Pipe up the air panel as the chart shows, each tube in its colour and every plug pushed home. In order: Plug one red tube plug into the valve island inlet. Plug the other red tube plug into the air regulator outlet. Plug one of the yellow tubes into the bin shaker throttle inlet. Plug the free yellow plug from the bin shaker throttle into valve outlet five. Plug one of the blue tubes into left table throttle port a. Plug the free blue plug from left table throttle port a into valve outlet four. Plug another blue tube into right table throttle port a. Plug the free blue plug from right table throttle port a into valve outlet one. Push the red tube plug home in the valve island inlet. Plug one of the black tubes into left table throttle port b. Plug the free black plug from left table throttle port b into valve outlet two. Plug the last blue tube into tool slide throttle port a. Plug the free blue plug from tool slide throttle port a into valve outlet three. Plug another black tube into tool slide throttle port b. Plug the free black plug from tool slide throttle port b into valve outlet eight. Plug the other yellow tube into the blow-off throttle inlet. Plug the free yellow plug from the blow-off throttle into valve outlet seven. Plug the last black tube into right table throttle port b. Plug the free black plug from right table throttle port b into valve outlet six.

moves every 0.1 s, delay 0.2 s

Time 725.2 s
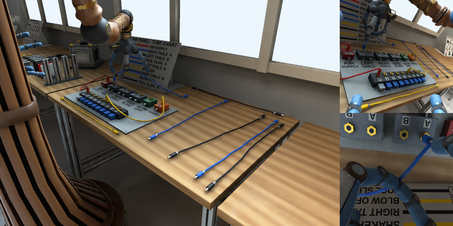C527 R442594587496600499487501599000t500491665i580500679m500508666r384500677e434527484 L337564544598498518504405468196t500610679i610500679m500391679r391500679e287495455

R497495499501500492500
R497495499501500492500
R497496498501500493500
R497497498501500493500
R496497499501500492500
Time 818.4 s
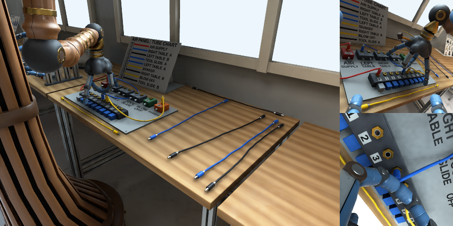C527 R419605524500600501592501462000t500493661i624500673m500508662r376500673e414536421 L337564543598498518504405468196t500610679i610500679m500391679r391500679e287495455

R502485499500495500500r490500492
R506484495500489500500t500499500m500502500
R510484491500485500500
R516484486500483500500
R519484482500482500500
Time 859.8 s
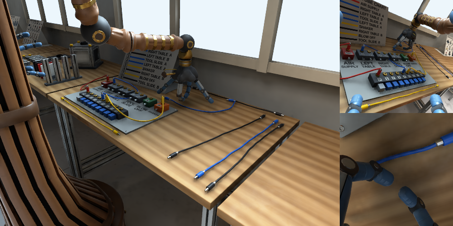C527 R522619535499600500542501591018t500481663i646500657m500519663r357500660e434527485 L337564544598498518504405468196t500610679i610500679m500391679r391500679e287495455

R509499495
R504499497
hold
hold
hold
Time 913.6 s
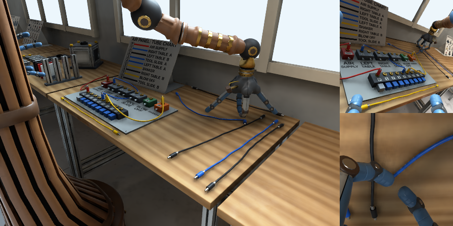C527 R580617485500600499507501600016t500482663i645500659m500518662r355500659e482513477 L337564543598498518504405468196t500610679i610500679m500391679r391500679e287495455

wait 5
R499499500
hold
hold
R499501500
R499503500
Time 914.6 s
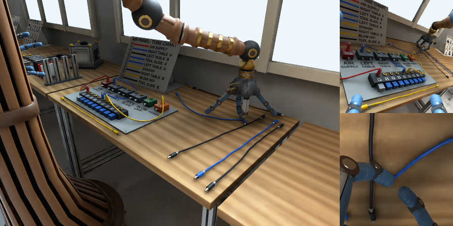C527 R581618486500600499506501600016t500482663i645500659m500518662r355500659e483513477 L337564543598498518504405468196t500610679i610500679m500391679r391500679e287495455

R499505500
R499506500
R499506500
R499505500
R499504500
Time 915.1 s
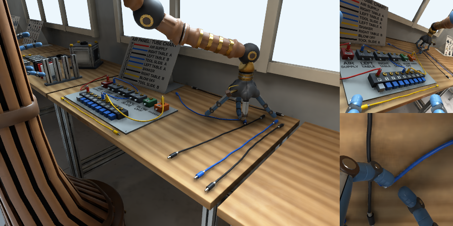C527 R581621486500600499507501600016t500482663i645500659m500518662r355500659e484512476 L337564543598498518504405468196t500610679i610500679m500391679r391500679e287495455

R499503500
R499503500
R499503499
hold
R499500500
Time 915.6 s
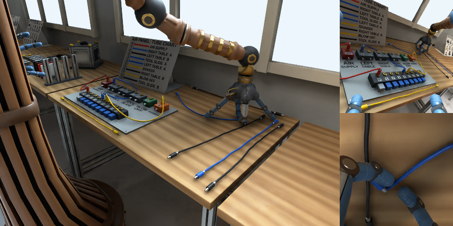C527 R581623486500600499506501600016t500482663i645500659m500518662r355500659e486511475 L337564543598498518504405468196t500610679i610500679m500391679r391500679e287495455

hold
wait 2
R499499499t500505500m500496500
hold
Rt500505500m500495500
Rt500505500m500495500
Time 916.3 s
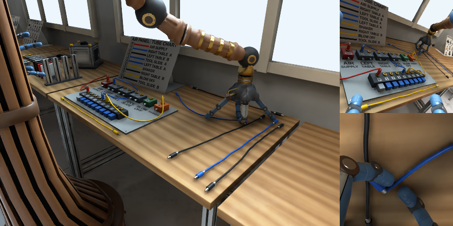C527 R581624486500600499506501600015t500483663i645500659m500517662r355500659e486511475 L337564543598498518504405468196t500610679i610500679m500391679r391500679e287495455

Rt500505500m500495500
Rt500505500m500495500
Rt500505500m500495500
Rt500505499m500494500
Rt500506499m500493500
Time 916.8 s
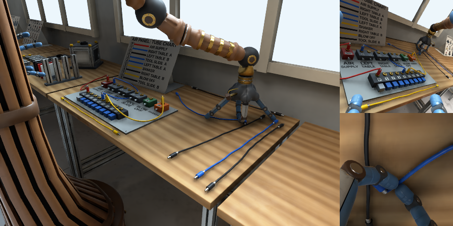C527 R581624486500600499506501600001t500491664i645500659m500511663r355500659e486511475 L337564543598498518504405468196t500610679i610500679m500391679r391500679e287495455

Rt500503497i501500499m500496497r499500499
Rt500506495i498500502m500492494r502500501
Rt500507494i494500505m500491492r506500505
Ri492500507r508500506
Ri492500506r506500504
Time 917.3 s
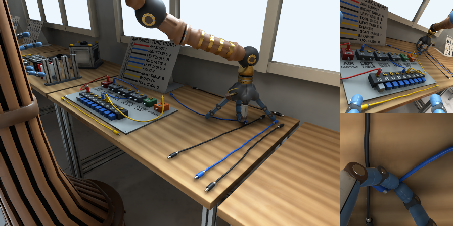C527 R581624486500600499506501600000t500491666i644500659m500510666r356500660e486511475 L337564543598498518504405468196t500610679i610500679m500391679r391500679e287495455

Ri495500504r503500502
Ri496500503
R498499500i495500504r499500500
R498498500i497500502
R499496500
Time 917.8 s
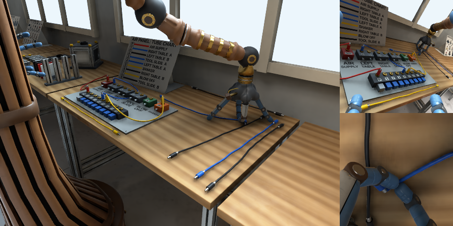C527 R581623486500600499507501600000t500492666i635500667m500510665r368500669e486511475 L337564543598498518504405468196t500610679i610500679m500391679r391500679e287495455

R499493500r501500501
R499491500i498500501r503500502
R499489500i497500502
R499488500i496500502r501500501
R497487500i496500502r501500501e493502506
